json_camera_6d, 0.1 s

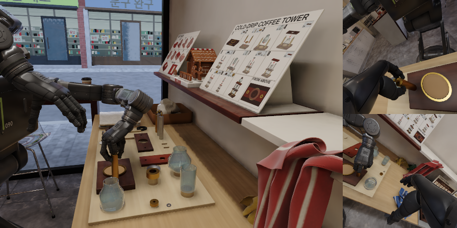R -280 30 560, -2 96 28, 99 -3 16, 96, tips 15 -12 123, 21 106 124, 4 106 125, -13 107 122, -28 104 102. L -208 155 832, -2 96 28, 80 -15 58, 18, tips 14 -28 124, 25 -61 126, 7 -62 125, -10 -43 56, -22 -42 51. Base. Camera 1281, 2 -96 -27
{"right": {"position": [-0.280, 0.030, 0.560], "rotation": [-0.161, -0.276, 0.948, 0.987, -0.029, 0.159], "gripper": 0.096, "thumb": [0.015, -0.012, 0.123], "index": [0.021, 0.106, 0.124], "middle": [0.004, 0.106, 0.125], "ring": [-0.013, 0.107, 0.122], "little": [-0.028, 0.104, 0.102]}, "left": {"position": [-0.208, 0.155, 0.832], "rotation": [-0.597, -0.234, 0.767, 0.802, -0.146, 0.579], "gripper": 0.018, "thumb": [0.014, -0.028, 0.124], "index": [0.025, -0.061, 0.126], "middle": [0.007, -0.062, 0.125], "ring": [-0.010, -0.043, 0.056], "little": [-0.022, -0.042, 0.051]}, "base": [0.000, 0.000, 0.000]}

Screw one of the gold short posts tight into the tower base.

{"right": {"position": [-0.280, 0.030, 0.560], "rotation": [-0.160, -0.275, 0.948, 0.987, -0.030, 0.158], "gripper": 0.096, "thumb": [0.015, -0.012, 0.123], "index": [0.021, 0.106, 0.124], "middle": [0.004, 0.106, 0.125], "ring": [-0.013, 0.107, 0.122], "little": [-0.028, 0.104, 0.102]}, "left": {"position": [-0.208, 0.155, 0.832], "rotation": [-0.876, -0.147, 0.459, 0.482, -0.234, 0.844], "gripper": 0.020, "thumb": [0.015, -0.027, 0.124], "index": [0.025, -0.062, 0.126], "middle": [0.007, -0.063, 0.125], "ring": [-0.010, -0.043, 0.056], "little": [-0.022, -0.042, 0.050]}, "base": [0.000, 0.000, 0.000]}
